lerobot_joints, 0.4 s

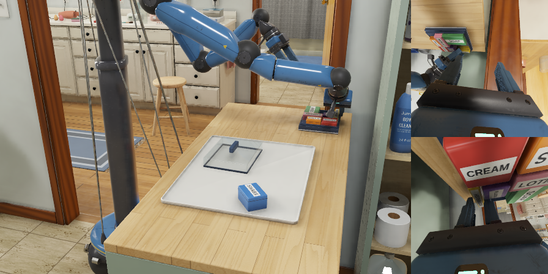R joints 16 53 30 42 -81 -90, 737 -252 47, 25 62 -75, -92 38 0, 23. L joints -22 26 109 9 -95 -10, 605 -39 187, 51 -39 -77, 60 80 0, 70. Torso joints 668. Base. Camera 153 -1770 611, 5 92 -39, 100 -6 -2
{"right_j1.pos": 16.1, "right_j2.pos": 53.5, "right_j3.pos": 30.1, "right_j4.pos": 42.1, "right_j5.pos": -81.1, "right_j6.pos": -89.6, "right_grip.pos": 24, "left_j1.pos": -22.4, "left_j2.pos": 25.8, "left_j3.pos": 108.7, "left_j4.pos": 9.4, "left_j5.pos": -95.3, "left_j6.pos": -10.3, "left_grip.pos": 74, "t1.pos": 668.3, "forward.pos": 0.0, "left.pos": 0.0, "turn_left.pos": 0.0}

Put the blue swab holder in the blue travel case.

{"right_j1.pos": 17.2, "right_j2.pos": 48.6, "right_j3.pos": 46.2, "right_j4.pos": 41.4, "right_j5.pos": -89.1, "right_j6.pos": -81.9, "right_grip.pos": 28, "left_j1.pos": -22.4, "left_j2.pos": 25.8, "left_j3.pos": 108.8, "left_j4.pos": 9.3, "left_j5.pos": -95.4, "left_j6.pos": -10.3, "left_grip.pos": 74, "t1.pos": 668.3, "forward.pos": 0.0, "left.pos": 0.1, "turn_left.pos": 0.0}
